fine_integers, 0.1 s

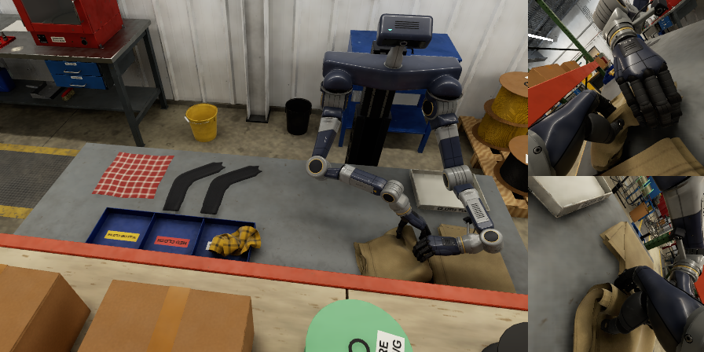R 486 132 35, 27 0 -96, 0 100 0, 71, tips 14 3 124, 21 90 125, 4 90 125, -13 91 122, -28 92 108. L 574 148 57, 0 -44 -90, 1 90 -44, 0, tips 22 -47 120, 19 -64 127, 3 -58 125, -13 -53 122, -28 -54 109. Base. Camera 1375 -310 1183, -71 -11 -70, -14 99 -2
48642,13225,3512,65,28666,-34,7139,1449,347,12446,2100,8980,12508,372,8992,12537,-1273,9056,12166,-2761,9242,10808,57432,14759,5707,-132,-30606,7048,0,2185,-4704,12040,1910,-6369,12651,291,-5797,12507,-1284,-5251,12208,-2765,-5445,10941,0,0,0

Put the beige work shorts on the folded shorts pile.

48640,13144,3502,69,28669,-22,7131,1469,426,12447,2095,8944,12506,376,8967,12540,-1267,8994,12165,-2765,9191,10810,57453,14754,5704,-119,-30611,7023,0,2112,-7467,10293,1997,-3509,11453,430,-4684,11936,-1282,-5315,12199,-2758,-5441,10942,3,-5,3
